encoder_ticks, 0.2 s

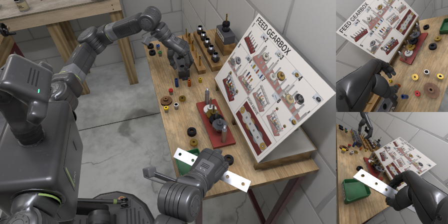R joints 106 59 -82 118 -96 43 -162, 508 -106 138, 25 28 -93, 62 69 37, 26, tips 14 25 124, 23 66 125, 6 67 125, -10 43 56, -22 42 51. L joints 107 75 -74 101 96 -75 2, 505 360 139, 0 0 -100, -90 44 -1, 27, tips 15 -26 124, 24 -68 125, 6 -68 125, -10 -40 66, -21 -39 60. Torso joints 187. Base. Camera 404 -448 782, 2 67 -74, 98 -14 -10
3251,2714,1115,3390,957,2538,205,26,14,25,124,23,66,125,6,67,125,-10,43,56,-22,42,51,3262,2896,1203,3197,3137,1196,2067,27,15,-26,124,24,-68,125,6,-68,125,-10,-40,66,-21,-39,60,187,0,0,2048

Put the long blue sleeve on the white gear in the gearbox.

3251,2714,1115,3390,958,2539,205,11,16,50,116,22,53,121,6,56,121,-10,43,56,-21,42,51,3237,2946,1207,3191,3152,1207,2017,27,15,-26,124,24,-67,125,6,-67,125,-10,-40,66,-21,-39,59,187,0,0,2048
